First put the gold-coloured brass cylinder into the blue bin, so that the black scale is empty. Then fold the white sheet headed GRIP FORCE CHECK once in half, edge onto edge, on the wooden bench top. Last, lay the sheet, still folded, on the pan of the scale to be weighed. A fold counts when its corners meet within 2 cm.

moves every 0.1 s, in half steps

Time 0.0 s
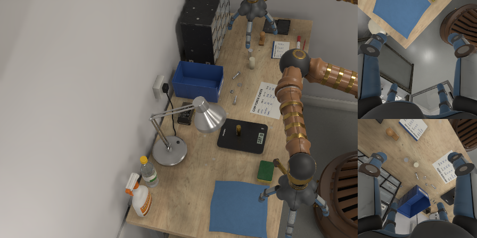C554 R545856631500600500471500404195t500390679i609500679m500609679r391500679e638827657 L556851399500600500529500596195t500610679i610500679m500390679r390500679e570782501

R502498499 L502500499
Lt500491504i495500502m500505502r505500502
Lt500455512i483498507m500517507r517499507
Lt500417508i445496512m499555512r555498512
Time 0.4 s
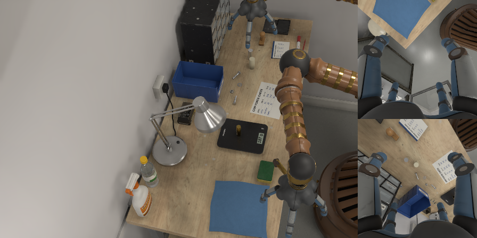C554 R545856631500600500471500404195t500390679i609500679m500609679r391500679e638827657 L556851399500600500529500596161t500581689i599499683m500401683r401500683e570782501

R503498497 L503498497t500393487i434495509m499566509r566497509
Lt500411472i438497502m499562502r562497502
Li466498498m500534498r534498498
Lt500481488i492499500m500508500r508499500
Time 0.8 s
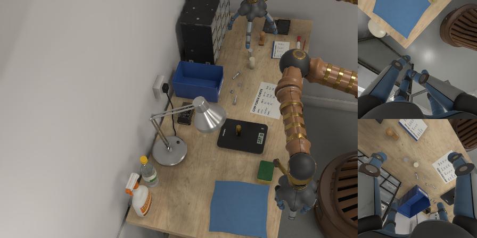C554 R545856631500600500471500404195t500390679i609500679m500609679r391500679e638827657 L556851399500600500529500596000t500480667i535495690m499465690r465496690e569782501

Lt500494496i500500499m500499500r500500499
Lt500505503i496502490m500504490r504502490
Lt500510507i493504469m501508469r507503469
Lt500520513i500505450m501500449r499503450
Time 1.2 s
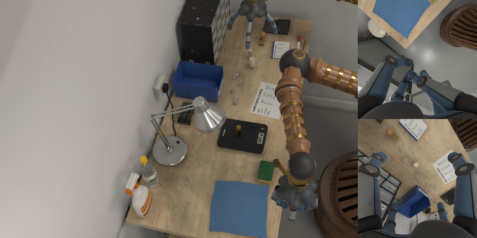C554 R545856631500600500471500404195t500390679i609500679m500609679r391500679e638827657 L556851399500600500529500596000t500476664i524498669m499468674r476499669e569782501

Lt500519512i507503458m501495456r493502458
L502500499t500522515i510502475m501503467r490501475
Lt500512506i506500494m500497487r494500494
Li503500496r497500496
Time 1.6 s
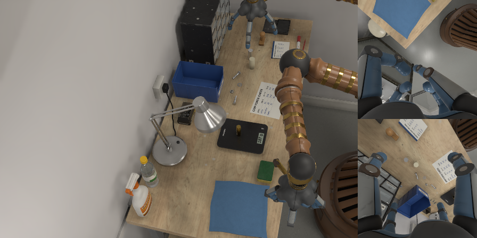C554 R545856631500600500471500404195t500390679i609500679m500609679r391500679e638827657 L556851399500600500529500596010t500496676i533500635m500466636r467500635e570782501

Lm500499496
Lt500513505m500500498
Lt500513505
Lt500513504
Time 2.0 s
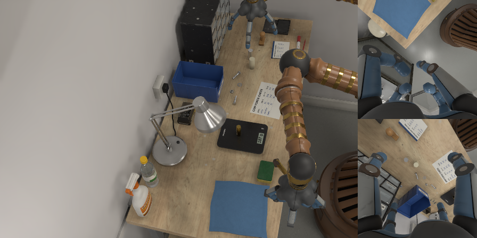C554 R545856631500600500471500404195t500390679i609500679m500609679r391500679e638827657 L556851399500600500529500596027t500511682i534500632m500465632r466500632e570782501

Lt500509501
Lt500520505
Lt500524506
Lt500526506
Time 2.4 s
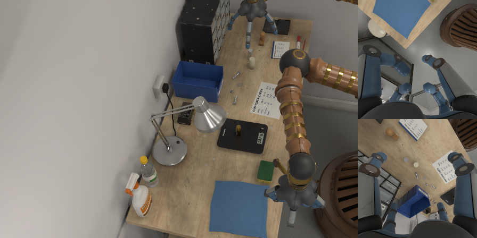C554 R545856631500600500471500404195t500390679i609500679m500609679r391500679e638827657 L556851399500600500529500596050t500535688i534500632m500465632r466500632e570782501

Lt500525503
Lt500524501
Lt500523500
Lt500523498
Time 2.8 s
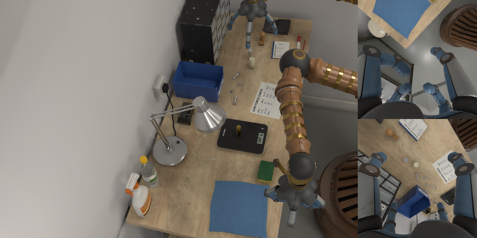C554 R545856631500600500471500404195t500390679i609500679m500609679r391500679e638827657 L556851399500600500529500596081t500566690i534500632m500465632r466500632e570782501

Lt500523497
Lt500523495
Lt500523494
Lt500523493
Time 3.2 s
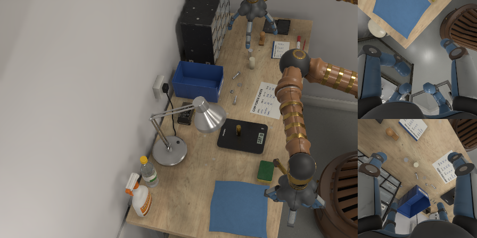C554 R545856631500600500471500404195t500390679i609500679m500609679r391500679e638827657 L556851399500600500529500596111t500596684i534500632m500465632r466500632e570782501

L503498497t500523491
L505498496t500522490
Lt500518491
hold
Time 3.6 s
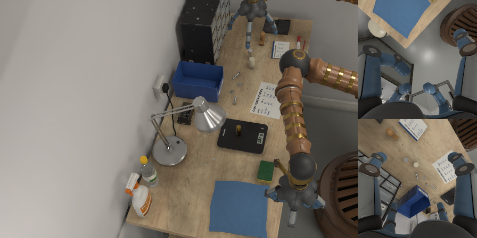C554 R545856631500600500471500404195t500390679i609500679m500609679r391500679e638827657 L556851398500600500529500596138t500623672i534500632m500465632r466500632e569782501

Lt500508496
R502498499t500503500i497500500m500497500r503500500 L494492500499498503500t500507497
Rt500509500i491500500m500491500r509500500e498490501 L465464501492494513500t500506497
Rt500512500i488500500m500488500r512500500 L438436504486488522500
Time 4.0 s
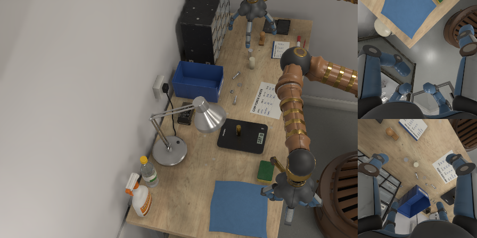C554 R545856631500600500471500404186t500397679i603500679m500603679r397500679e638826657 L550846399494600496525506597146t500631668i534500632m500465632r466500632e570780503

Rt500510500i489500500m500489500r511500500 L430424507483486525500
R504500501t500507500i489500500m500489500r511500500 L427424504482486527500e524490540
Rt500505500i489500500m500489500r511500500e498494501 L427426502481486530500
Rt500505500i489500500m500489500r511500500 L429426503481488530500
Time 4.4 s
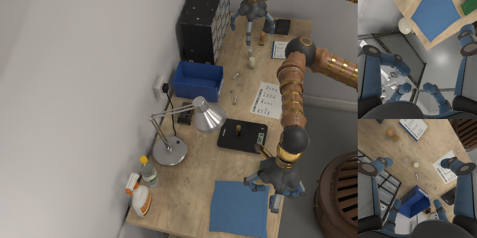C554 R545856631500600500471500404162t500407679i588500679m500588679r412500679e638825658 L533829399475595481511523597147t500632668i534500632m500465632r466500632e576778511

Rt500506500i489500500m500489500r511500500 L429426503481488532500
Rt500508500i489500500m500489500r511500500 L427428502481488532500
Rt500508500i489500500m500489500r511500500 L426430500481488532500e517516532
Rt500509500i489500500m500489500r511500500 L426432500481490532500
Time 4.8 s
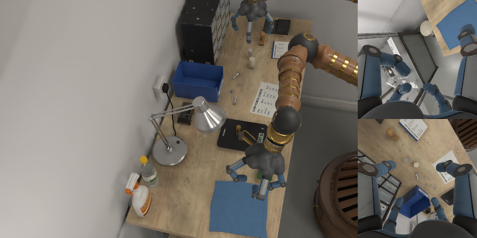C554 R545856631500600500471500404139t500417679i575500679m500575679r425500679e638825658 L516812400457583465495536593147t500632668i534500632m500465632r466500632e579780518

Rt500509500i489500500m500489500r511500500 L429432501482490534500
Rt500509500i488500500m500488500r512500500 L428436499480492534500
Rt500509500i488500500m500488500r512500500 L428438499480492534500e506538519
Rt500509500i488500500m500488500r512500500 L430442499480494534500
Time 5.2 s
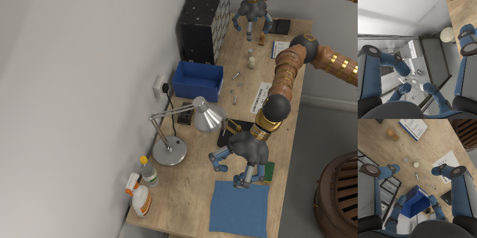C554 R545856631500600500471500404113t500428679i561500679m500561679r439500679e639825658 L498797400442565451479546586147t500632668i534500632m500465632r466500632e581785522

Rt500511500i487500500m500487500r513500500 L432446498481496536500
Rt500512500i487500500m500487500r513500500 L434452497481496536500
Rt500512500i487500500m500487500r513500500 L434456497480496534500
Rt500513500i487500500m500487500r513500500 L435460497480498534500e496562499
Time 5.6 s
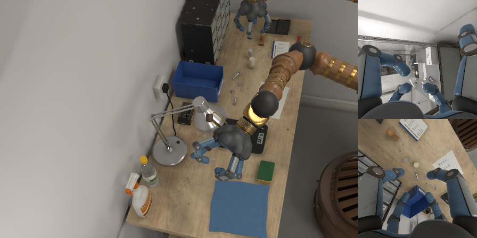C554 R545856631500600500471500404083t500443679i546500679m500546679r454500679e639825658 L483786400430542442464550579147t500632668i534500632m500465632r466500632e581795523

Rt500513499i487500499m500487499r513500499e494502496 L440466497481500536500e494566496
Rt500513499i494500499m500494499r506500499 L444470496479500537500e492576488
Rt500513500i495500500m500495500r505500500 L446472495478500535500e488586479
Rt500511500 L447476495478500535500e488590472
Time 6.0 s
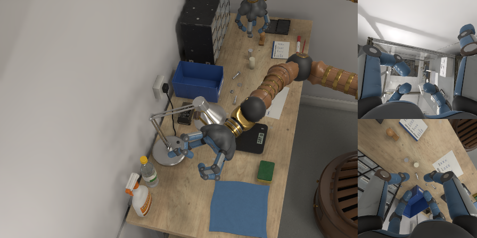C554 R545856631500600500471500404056t500460679i536500679m500536679r464500679e639825658 L469778400423514437451549572147t500632668i534500632m500465632r466500632e579809521

Rt500505498i487500496m500487496r513500496 L452478495478502535500
Rt500502500i499500500m500499500r501500500 L454480496477502533500
Rt500501500 L456482496477502533500
L458484495476504534500
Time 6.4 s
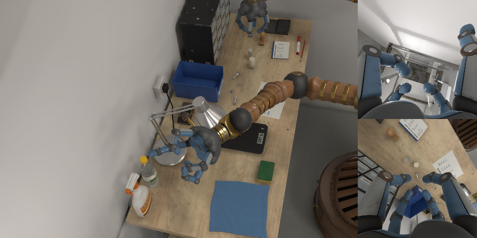C554 R545856631500600500471500404049t500464678i533500679m500533679r467500679e639825658 L458771401423485438439546565147t500632668i534500632m500465632r466500632e577826513

L460486495475506532500
Ri501500500m500501500r499500500 L462488494475506532500
L464486493474508530500
L468488492474510528500
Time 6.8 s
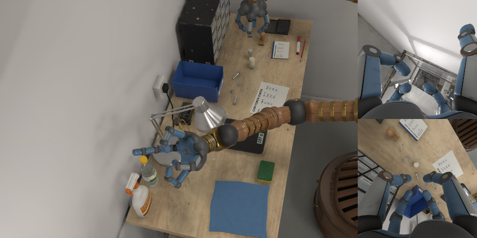C554 R545856631500600500471500404050t500465678i534500679m500534679r466500679e639825658 L449766401427458447432542560147t500632668i534500632m500465632r466500632e575845495

L475490489472512524500
L482494489473516520500
L486496490477516514500
L492498490477516508500
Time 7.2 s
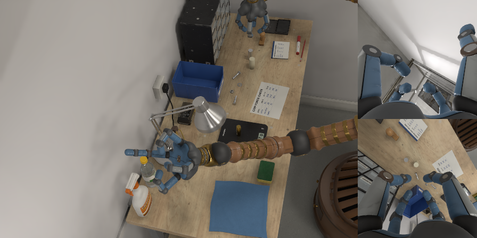C554 R545856631500600500471500404050t500465678i535500679m500535679r465500679e639825658 L445763401429441462433543560147t500632668i534500632m500465632r466500632e575860468

L496496493479518505500
L499500490480518503500
L504498492480518498500
R502498499 L508500493482518496500
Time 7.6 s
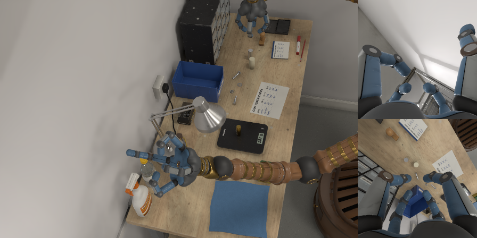C554 R545856631500600500471500404050t500465678i535500679m500535679r465500679e639825658 L444763401425437479440551562147t500632668i534500632m500465632r466500632e579866441

L509498495483518493500
L513498495483518489500
L518500496485518486500
L521500499486516484500
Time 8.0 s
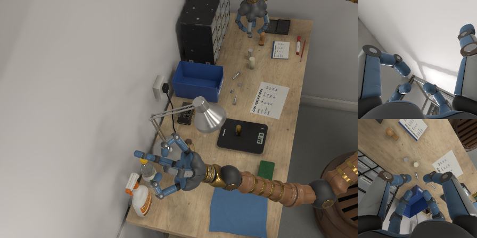C554 R545856631500600500471500404050t500465678i535500679m500535679r465500679e638825658 L445763401420440493450560563147t500632668i534500632m500465632r466500632e586866415

L526502502486516477500
L531504504487518473500
L536504507487516468500
L541506509488514464500
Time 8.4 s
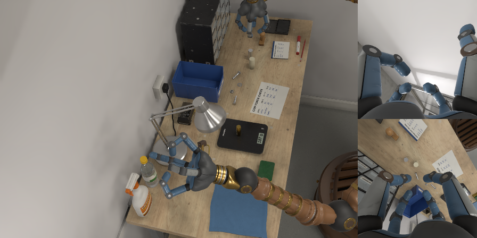C554 R545856630500600500471500404050t500465678i535500679m500535679r465500679e638825658 L450765403410456506469572562147t500632668i534500632m500465632r466500632e597858390

L545508514489514461500
L546508518489514461500
L549512521491512461500
L551516521493512460500
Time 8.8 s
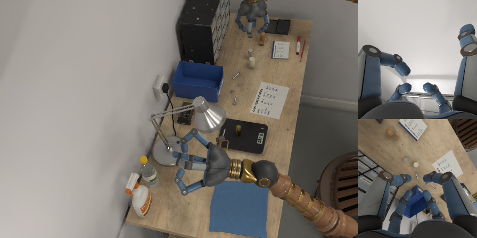C554 R545856630500600500471500404050t500465678i535500679m500535679r465500679e638825658 L461770407402486517499581559147t500632668i534500632m500465632r466500632e608844371

L554520522493510460500
L556526523493508460500
L560532526493508460500e525436462
L560538528493508460500e523438467
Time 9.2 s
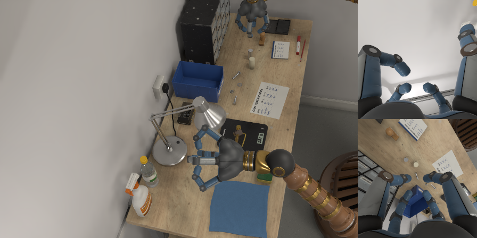C554 R545856630500600500471500404050t500465678i535500679m500535679r465500679e638825658 L472778413404515523525580555147t500632668i534500632m500465632r466500632e615832361

R500504481501506502500e495490498 L563542529493506460500e518444473
R492514452499514504500e492476501 L564548533495504460500e513448481
R486522427500520506500e487464498 L565554535495504460500e506454487
R484528410498524507500e481454494 L564560539495502460500e499458492
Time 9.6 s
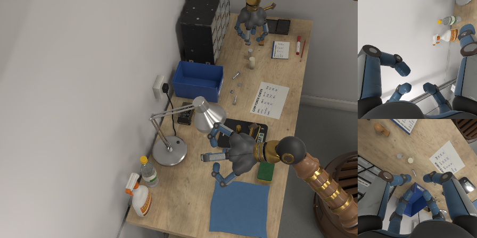C554 R542860618497600501460499408050t500465678i535500679m500535679r465500679e637820658 L486791420413542524548571551147t500632668i534500632m500465632r466500632e619822357

R484530404498526507500e475448489 L563566542495500460500e494462496
R484530404498526507500e468468479 L561570543493500460500e489466499
R482530403497526510500e461500467 L559572543493500462500e484470503
R481530401497526510500e459520459 L556576546493498462500e479474507
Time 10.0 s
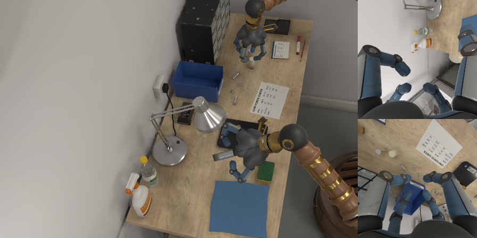C554 R537867596492600501442496418050t500465678i535500679m500535679r465500679e631813654 L499808429427565521566557549147t500632668i534500632m500465632r466500632e619816356

R483530400496526508500e454526452 L554576547494498464500e471478514
R484532402496526508500e455526448 L553576545494496464500e468484513
R482532403499528509500e454524446 L555578545494496464500e468488517
R484530402499528509500e452522440 L553578545493496467500e467492520
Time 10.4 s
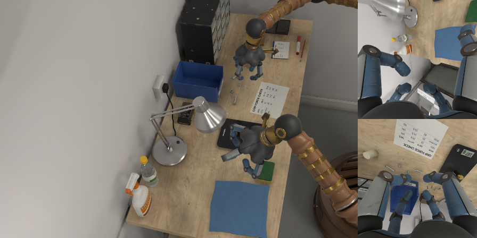C554 R532874574487599503426492433050t500465678i535500679m500535679r465500679e621818643 L511827439446583516577540550147t500632668i534500632m500465632r466500632e614813358

R484530402499526509500e453522436 L553578545493496468500e463498523
R484530402499526509500e455520431 L553578545493496468500e461502522
R484530402498524507500e456520426 L553580543494494470500e462506526
R482530403498520507500e457518424 L553580543494494470500e463512527
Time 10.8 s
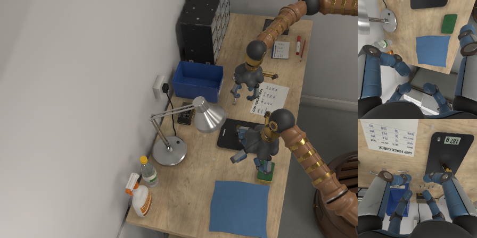C554 R528882552483598505415488448050t500465678i535500679m500535679r465500679e611822628 L522846448465593510582525552147t500632668i534500632m500465632r466500632e608813362

R482530403499512504500e460516421 L555578545495494472500e465518527
R482530403499504503500e461514416 L557578544493494473500e465522529
R484528410e469512420 L557578542494496475500e466526531
R487524420e473510427 L557578542494494475500e469530532
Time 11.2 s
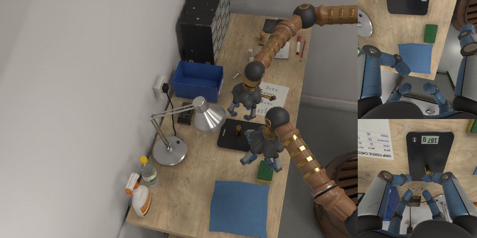C554 R523888531482598506413487452050t500465678i535500679m500535679r465500679e602825611 L535864457484599505583511555147t500632668i534500632m500465632r466500632e601818367

R490520434e479506438 L556572540494494477500e471518527
R491514450 L552564535495496480500e477508520
R497506472 L536542524498498488500
R501500491499500503500 L516514509
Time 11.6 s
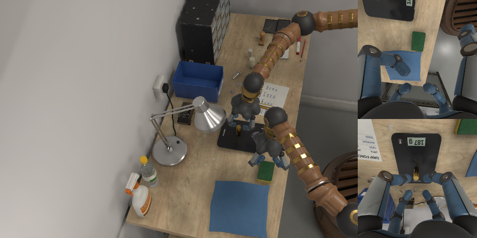C554 R521892522482598506413487452050t500465678i535500679m500535679r465500679e599826600 L544876463496600501582503557147t500632668i534500632m500465632r466500632e597821372

L505500502499500498500
hold
L503498501
hold
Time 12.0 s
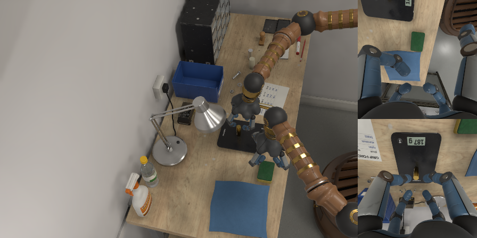C554 R521891522481598505414486452050t500465678i535500679m500535679r465500679e599826600 L544876463496600501582503557147t500632668i534500632m500465632r466500632e596821372

R504498501
R505496502 L503496503
hold
hold
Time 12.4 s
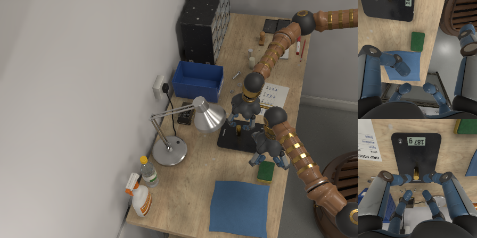C554 R521891522481598505414486452050t500465678i535500679m500535679r465500679e599826601 L544876463496600501582503557147t500632668i534500632m500465632r466500632e596821372

hold
R504524505
R501550508500498500500
R498554507
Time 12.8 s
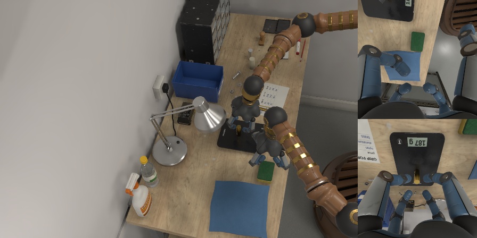C554 R521897523481598505414486451050t500465678i535500679m500535679r465500679e600829601 L544876463496600501582503557147t500632668i534500632m500465632r466500632e596821372

R498544507
R498536505
R497532503
R497530503e500512487
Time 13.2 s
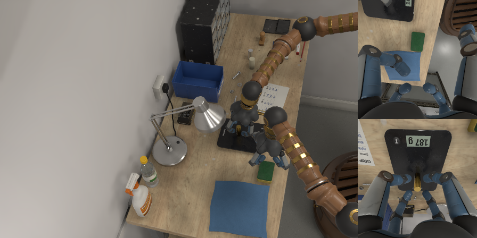C554 R520906524482598505414487451050t500465678i535500679m500535679r465500679e601834599 L544876463496600501582503557147t500632668i534500632m500465632r466500632e596821372

R499526503e499506490
R501514502
L503498503
hold
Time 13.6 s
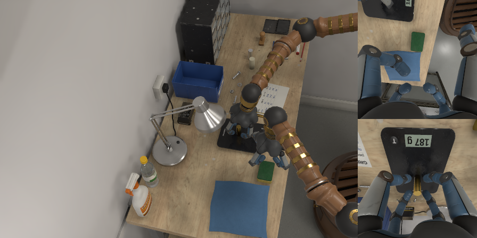C554 R519910524481598505414486451050t500465678i535500679m500535679r465500679e601835599 L544876463496600501582503557147t500632668i534500632m500465632r466500632e596821372

hold
Rt500502501i497500500m500497500r503500500
Rt500504501i495500500m500495500r505500500
Rt500504500i495500500m500495500r505500500
Rt500506500i495500500m500495500r505500500
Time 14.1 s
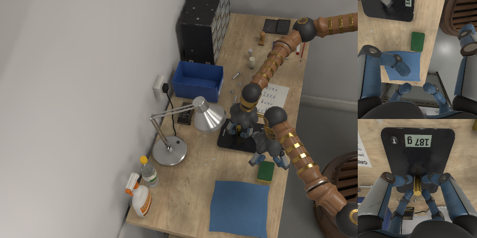C554 R519910524481598505414486451042t500469679i530500679m500530679r470500679e601835599 L544876463496600501582503557147t500632668i534500632m500465632r466500632e596821372

Rt500505500i495500500m500495500r505500500
Rt500505500i495500500m500495500r505500500
Rt500505500i494500500m500494500r506500500
Rt500505500i494500500m500494500r506500500
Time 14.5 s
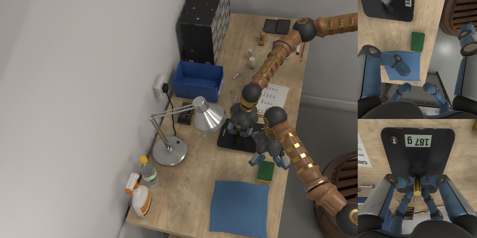C554 R519910524481598505414486451029t500476679i524500679m500524679r476500679e601835599 L544876463496600501582503557147t500632668i534500632m500465632r466500632e596821372

Rt500505500i494500500m500494500r506500500
Rt500505500i494500500m500494500r506500500
Rt500505500i494500500m500494500r506500500
Rt500505499i494500499m500494499r506500499
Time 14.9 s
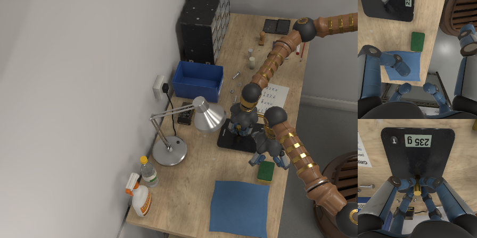C554 R519910524481598505414486451018t500481679i518500680m500519680r481500680e601835599 L544876463496600501582503557147t500632668i534500632m500465632r466500632e596821372

Rt500502500i497500499m500497499r503500499
Rt500509494i485500491m500485491r515500491
Rt500518489i473500482m500473482r527500482
Rt500524485i465500475m500465475r535500475
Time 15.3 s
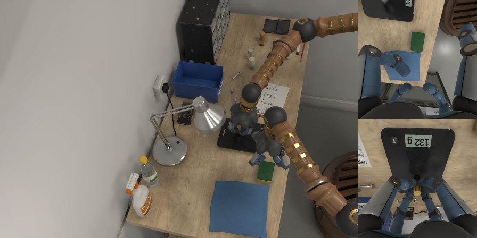C554 R519910524481598505414486451014t500483678i517500679m500516679r483500679e601835599 L544876463496600501582503557147t500632668i534500632m500465632r466500632e596821372

Rt500523485
Rm500467477
hold
Rt500522486
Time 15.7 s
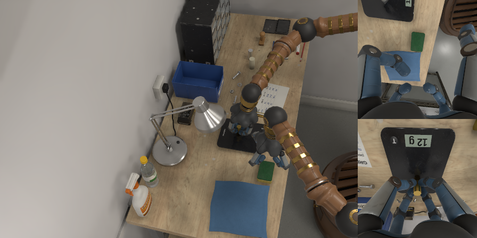C554 R519910524481598505414486451013t500483678i516500679m500516679r483500679e601835599 L544876463496600501582503557147t500632668i534500632m500465632r466500632e596821372

hold
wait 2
R503496501
hold
hold
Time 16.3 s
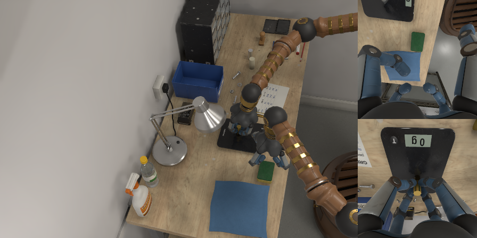C554 R519910524481598505414486451013t500483678i516500679m500516679r483500679e601835599 L544876463496600501582503557147t500632668i534500632m500465632r466500632e596821372

R502468506
R503440514
R501436534
R500448551
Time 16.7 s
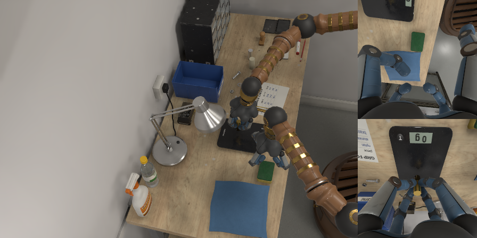C554 R519902526481598505414486451013t500483678i516500679m500516679r483500679e601831603 L544876463496600501582502557147t500632668i534500632m500465632r466500632e596821372

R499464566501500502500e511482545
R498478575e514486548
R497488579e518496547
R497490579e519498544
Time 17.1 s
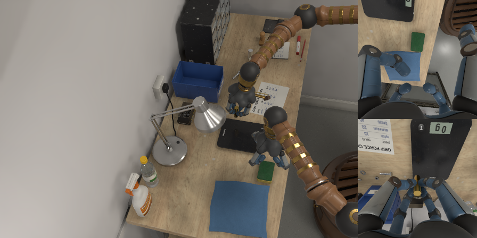C554 R518895543480598505414485451013t500483678i516500679m500516679r483500679e605828615 L544876463496600501582503557147t500632668i534500632m500465632r466500632e596821372

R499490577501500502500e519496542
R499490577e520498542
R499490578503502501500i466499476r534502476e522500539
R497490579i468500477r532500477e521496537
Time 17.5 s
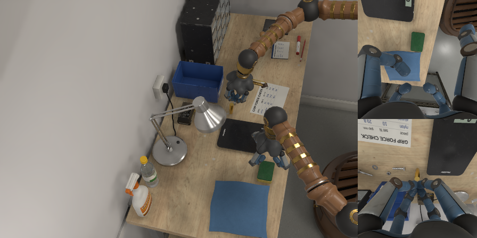C554 R517894560479598506414484451001t500489675i509499675m500509675r491499675e610828625 L544876463496600501582503557147t500632668i534500632m500465632r466500632e596821372

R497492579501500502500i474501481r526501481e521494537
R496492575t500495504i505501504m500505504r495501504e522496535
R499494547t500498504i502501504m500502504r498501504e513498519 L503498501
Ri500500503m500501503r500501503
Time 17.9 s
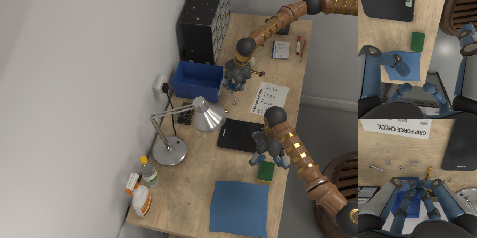C554 R516892575478597506414484451007t500486678i513500678m500513678r487500678e615827633 L544876463496600501582503557147t500632668i534500632m500465632r466500632e597821372

R504498499t500504501i496500501m500496501r504500501
R503498501500500500500t500506500i494500500m500494500r506500500
R503500501t500503499i498500499m500498499r502500499
R500504487497506499500t500495498i506500498m500506498r494500498
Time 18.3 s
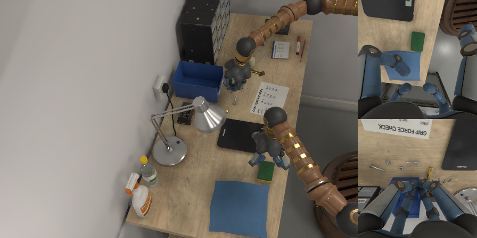C554 R516892574478597506414484451005t500488681i512500681m500512681r488500681e615827633 L544876463496600501582502557147t500632668i534500632m500465632r466500632e597821372

R495510468496514495500t500487500i513500499m500512499r487500499
R492518456495520491500t500485500i517500499m500516499r484500499
R488524453495522491500t500485500i517500500m500517500r483500500
R485532461496514495500t500491499m500511500r489500500
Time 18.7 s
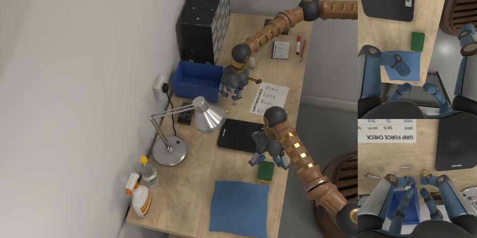C554 R514896566485599505408487464035t500472680i527500679m500527679r473500679e610829624 L544876463496600501582503557147t500632668i534500632m500465632r466500632e596821372

R485538474
R487536486e487510468
R490528491
R496516493
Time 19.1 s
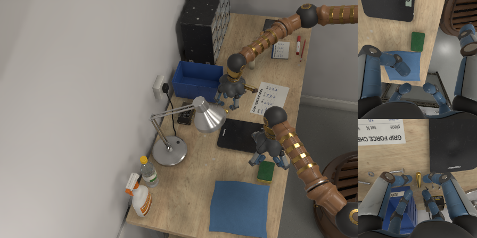C554 R510904561486599505407488466045t500468679i533500679m500532679r467500679e607832617 L544876463496600501582503557147t500632668i534500632m500465632r466500632e596821372

hold
hold
R503498501
hold
